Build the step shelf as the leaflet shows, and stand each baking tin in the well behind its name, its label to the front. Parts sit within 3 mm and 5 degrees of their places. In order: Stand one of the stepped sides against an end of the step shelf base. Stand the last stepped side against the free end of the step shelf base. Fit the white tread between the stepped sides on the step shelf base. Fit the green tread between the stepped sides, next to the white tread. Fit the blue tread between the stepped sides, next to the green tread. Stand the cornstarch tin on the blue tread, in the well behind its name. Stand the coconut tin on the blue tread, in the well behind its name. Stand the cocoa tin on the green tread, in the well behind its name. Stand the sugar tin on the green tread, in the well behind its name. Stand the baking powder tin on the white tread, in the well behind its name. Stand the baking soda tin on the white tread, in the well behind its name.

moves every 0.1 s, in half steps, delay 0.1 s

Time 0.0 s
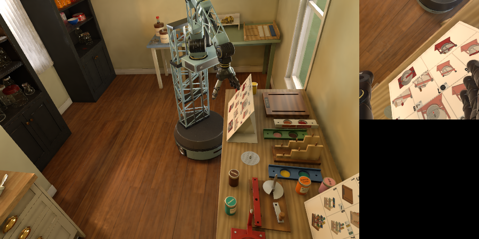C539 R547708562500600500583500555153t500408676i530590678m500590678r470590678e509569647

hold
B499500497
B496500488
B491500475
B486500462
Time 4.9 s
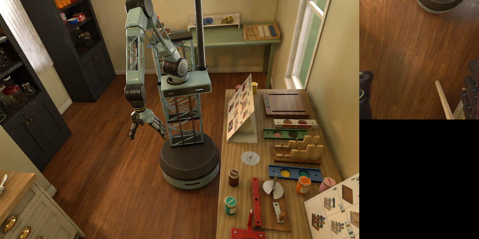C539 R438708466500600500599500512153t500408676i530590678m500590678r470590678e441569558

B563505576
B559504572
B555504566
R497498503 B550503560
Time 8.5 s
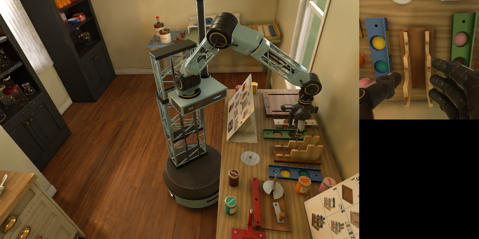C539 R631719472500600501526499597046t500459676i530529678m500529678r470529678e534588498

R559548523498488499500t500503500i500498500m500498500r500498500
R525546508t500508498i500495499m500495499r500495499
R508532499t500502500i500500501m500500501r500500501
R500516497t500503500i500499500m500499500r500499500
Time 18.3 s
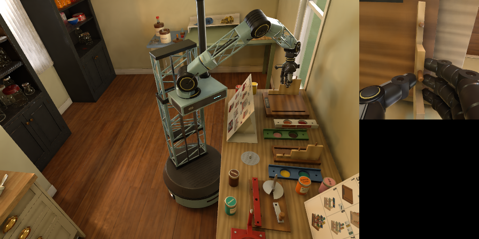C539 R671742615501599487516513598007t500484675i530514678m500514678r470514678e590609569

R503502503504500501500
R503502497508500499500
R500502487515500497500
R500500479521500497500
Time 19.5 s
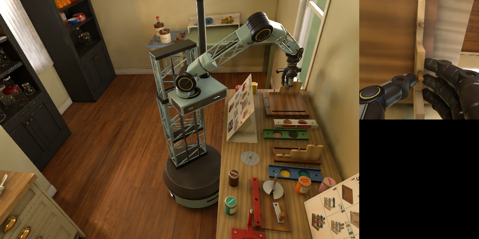C539 R671745612507600506516493598007t500484675i530514677m500514678r470514677e589608555

R496506499
R498504499i500492497m500492497r500492497
Rt500513495
Ri500491497
hold
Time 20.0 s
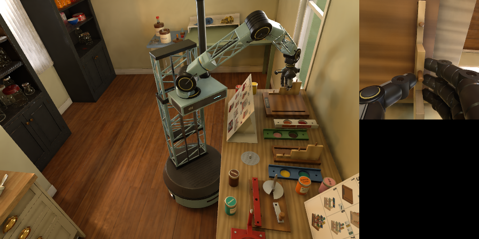C539 R670746611509599506516493598007t500484675i530514677m500514677r470514677e588607555

R498504499
hold
Rt500506498i500496499m500496499r500496499
Rt500501500i500499500m500499500r500499500
Rt500499500i500501500m500501500r500501500
R498502499
R500500500t500499500i500501500m500501500r500501500
Ri500501500m500501500r500501500
R501498498t500495500i500505500m500506500r500505500
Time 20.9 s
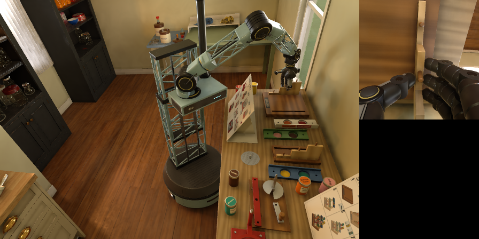C539 R670746611509599506516493598011t500482675i530516678m500516678r470516677e588607555

R501498498t500489500i500509500m500509500r500509500
Rt500488500i500510500m500510500r500510500
R499496502t500492500
R498490499m500504500
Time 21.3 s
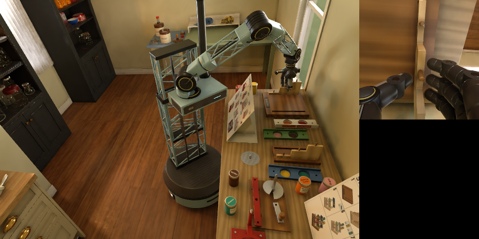C539 R671745611509599506516493598026t500474676i530523678m500523678r470523677e588607555

R498480499i500502500
R498460499
R498434499
R495406481r500501500
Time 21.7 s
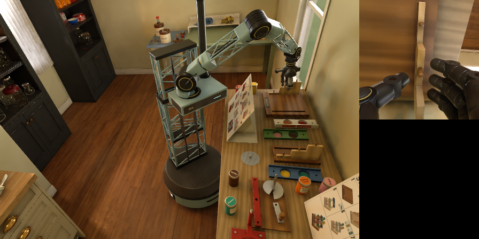C539 R670740611509599506516493598033t500471676i530527678m500527678r470527677e585603554

R489388454499502502500
R482392422
R475412393
R470446373497500503500
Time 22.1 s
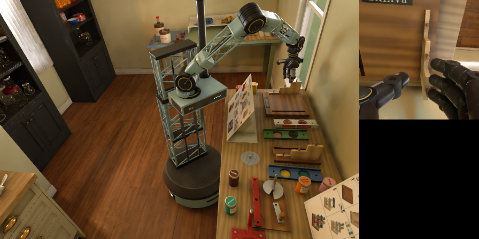C539 R669721603509599505517493598033t500471676i530527678m500527678r470527678e576594549

R471478363
R474502363499500504500e463490429
R475508362499500504500e467496428
R475504359499502504500
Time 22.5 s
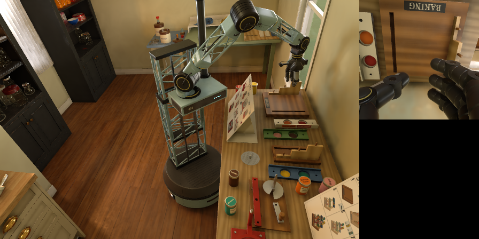C539 R662715574508600504517494598033t500471676i530527678m500527678r470527678e563587532

R469500362497502503500
R467502362497500503500
R465506361497500503500
R466512360499502504500
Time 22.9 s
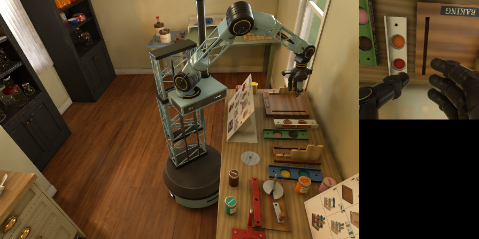C539 R656715546506600503517496598033t500471676i530527678m500527678r470527678e554586521

R469514357499502504500
R470512355497500503500
R471508353497500503500
R472504356
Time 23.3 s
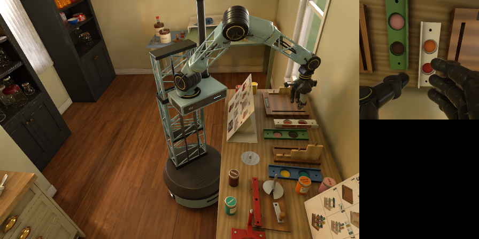C539 R649718517504600503518497598033t500471676i530527678m500527678r470527678e548588509

R472506356497502503500
R470508358
R469506359
R469506359497500503500
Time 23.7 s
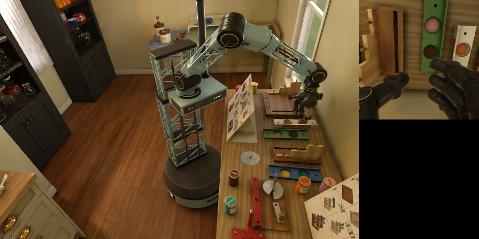C539 R644719491502600502518498598033t500471676i530527678m500527678r470527678e544591501

R469510359
R476520379496502502500
R481536414497502500500
R489542454
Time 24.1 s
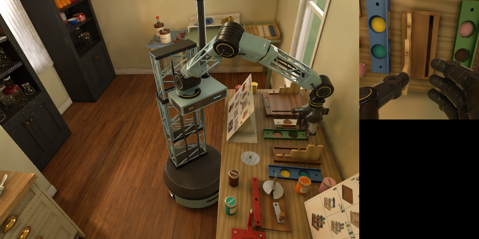C539 R638722461501600501519499598033t500471676i530527678m500527678r470527678e539599489

R496540483
R498526499
hold
R500500503
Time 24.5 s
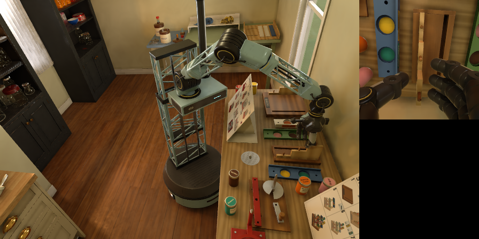C539 R637729458500600501519499598033t500471676i530527678m500527678r470527678e540602486

hold
hold
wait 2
R502500501
hold
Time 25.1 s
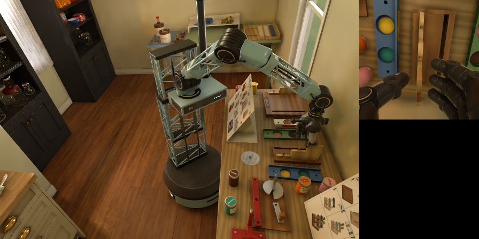C539 R637729458501600500519500598033t500471676i530527678m500527678r470527678e541601487

hold
hold
R499514502
R499530502
R499546502
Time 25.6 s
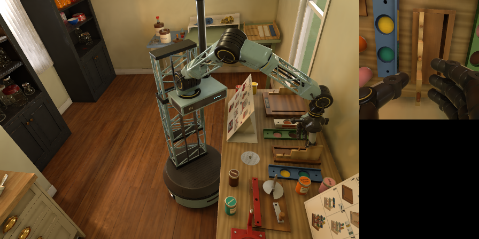C539 R637731458501600500519500598033t500471676i530527678m500527678r470527678e541603486

R499554502
R499562502
R499564502
R499562502
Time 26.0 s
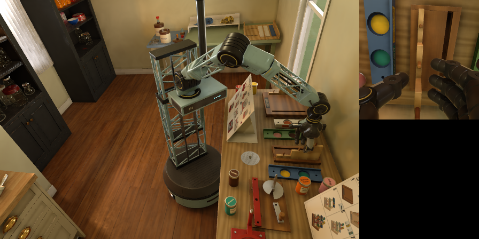C539 R637742458500600500519499598033t500471676i530527678m500527678r470527678e545608484

R497554500
R498540499
R498526499
R500510500
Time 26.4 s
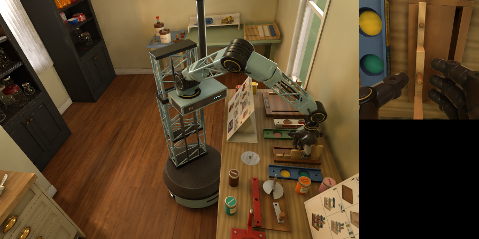C539 R637752458500600501519499598033t500471676i530527678m500527678r470527678e548613482

hold
hold
Rt500501500i500499500m500499500
Rt500504500i500496500m500495500r500496500
hold
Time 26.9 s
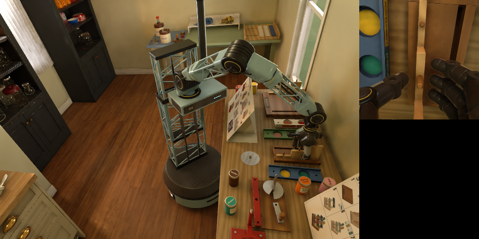C539 R637753458501600500519500598033t500471676i530527678m500527678r470527678e548613482

Rt500504500i500496500
Rt500504500i500496500m500495500r500496500
Rt500504500i500496500
Rt500504500i500496500m500495500r500496500
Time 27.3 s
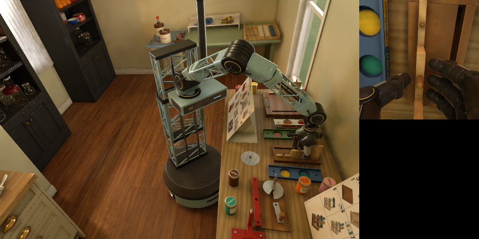C539 R637753458501600500519500598023t500476675i530522678m500521678r470523678e548613482

Rt500504500i500496500m500495500r500496500
Rt500504500i500496500m500495500
Rt500504500i500496500m500495500r500496500
Rt500504500i500496500m500496500r500496500
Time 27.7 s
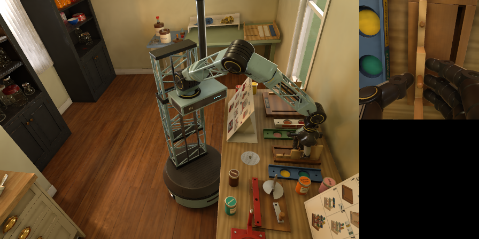C539 R637753458501600500519500598012t500481675i530517678m500515678r470518678e548613482

R500498500t500504500i500496500
R500492500t500499500i500496500m500501500r500496500
R502486501t500503499i500499500m500497499r500499500
R502470501t500511495i500495498m500493497r500496498
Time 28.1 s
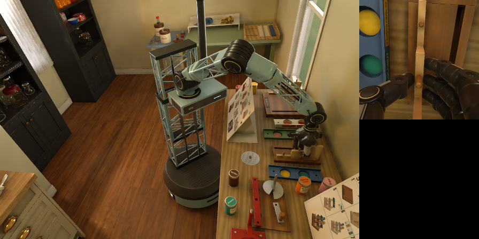C539 R637752458501600500519500598011t500481676i530514678m500515678r470515678e548612482

R500456500t500519492i500492496m500489496r500493497
R499438502e479472509
R500428503t500516494e477470512
R503432503t500514494
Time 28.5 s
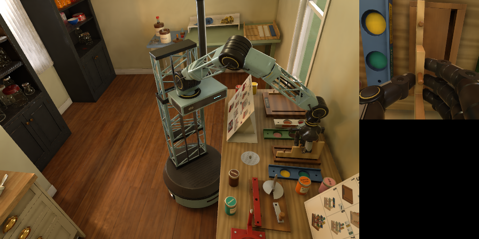C539 R637741459501600500519500598007t500484675i530514677m500514678r470514677e544607484

R503444503
R502470501
Rt500513495i500493498
R500500500
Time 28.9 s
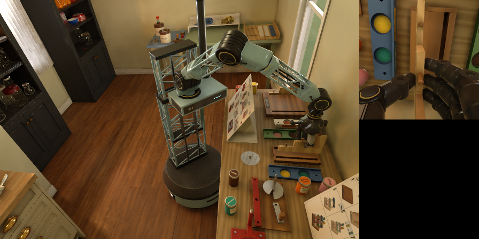C539 R637733459501600500519500598007t500484675i530514677m500514678r470514677e542603486

Rm500491497r500494498
hold
R502490504t500512495i500494497
R503476513
R507468535497500500500
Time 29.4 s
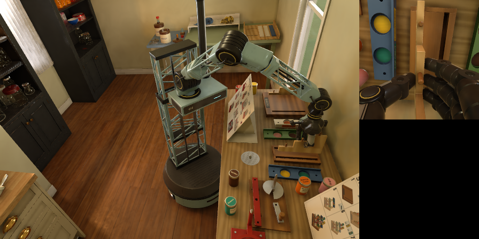C539 R637733459501600500519500598007t500484675i530514678m500514678r470515677e542603486

R514470564t500511495i500494498
R524482593496500502500
R527490614496500502500
R528494628494500500500
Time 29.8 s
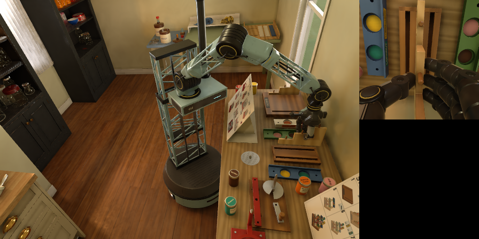C539 R641728473500600498519502598007t500484675i530514678m500514678r470514677e545597496

R530494632494500500500
R532494633494500500500
R532494636496500502500
R528494638496500502500
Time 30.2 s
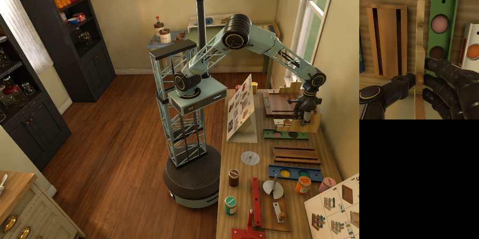C539 R647727497500600494519506598007t500484675i530514678m500514678r470514677e551593506

R526492634494500500500
R527494630494500500500
R529494631496500499500
R530498632496500499500
